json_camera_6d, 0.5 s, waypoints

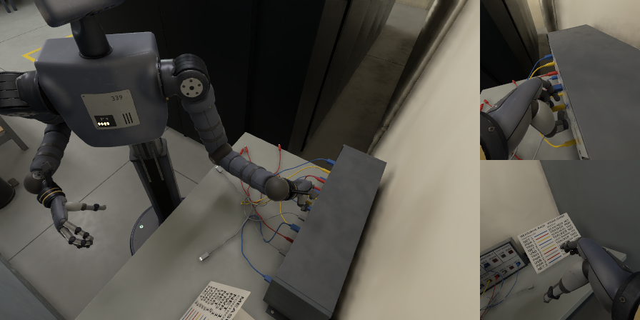R -433 188 784, 87 33 36, 8 63 -77, 96, tips 15 -12 123, 21 106 124, 4 106 125, -13 107 122, -28 104 102. L 248 154 933, 40 72 57, -47 69 -55, 11, tips 16 -29 106, 18 -65 108, 7 -44 73, -10 -42 63, -21 -39 57. Base. Camera 979, 3 -64 -77
{"right": {"position": [-0.433, 0.188, 0.784], "rotation": [0.480, -0.703, -0.525, 0.080, 0.631, -0.772], "gripper": 0.096, "thumb": [0.015, -0.012, 0.123], "index": [0.021, 0.106, 0.124], "middle": [0.004, 0.106, 0.125], "ring": [-0.013, 0.107, 0.122], "little": [-0.028, 0.104, 0.102]}, "left": {"position": [0.248, 0.154, 0.933], "rotation": [0.788, 0.047, -0.614, -0.468, 0.693, -0.549], "gripper": 0.011, "thumb": [0.016, -0.029, 0.106], "index": [0.018, -0.065, 0.108], "middle": [0.007, -0.044, 0.073], "ring": [-0.010, -0.042, 0.063], "little": [-0.021, -0.039, 0.057]}, "base": [0.000, 0.000, 0.000]}

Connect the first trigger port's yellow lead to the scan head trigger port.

{"right": {"position": [-0.433, 0.188, 0.784], "rotation": [0.480, -0.703, -0.525, 0.080, 0.631, -0.772], "gripper": 0.096, "thumb": [0.015, -0.012, 0.123], "index": [0.021, 0.106, 0.124], "middle": [0.004, 0.106, 0.125], "ring": [-0.013, 0.107, 0.122], "little": [-0.028, 0.104, 0.102]}, "left": {"position": [0.226, 0.148, 0.939], "rotation": [0.740, 0.056, -0.670, -0.540, 0.643, -0.543], "gripper": 0.011, "thumb": [0.018, -0.029, 0.106], "index": [0.018, -0.066, 0.108], "middle": [0.007, -0.044, 0.074], "ring": [-0.010, -0.040, 0.066], "little": [-0.021, -0.039, 0.059]}, "base": [0.000, 0.000, 0.000]}
